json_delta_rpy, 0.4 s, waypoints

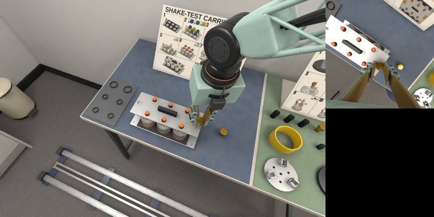R 702 -349 118, 1 0 -100, -89 -46 -1, 28. Base. Camera 713 -27 680, 20 -47 -86, -92 -39 0

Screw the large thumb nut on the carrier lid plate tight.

{"arm": {"position": {"x": 0.1, "y": -0.1, "z": 0.2}, "rotation": {"roll": 0.3, "pitch": 0.3, "yaw": -30.6}, "grip": 0.00}}
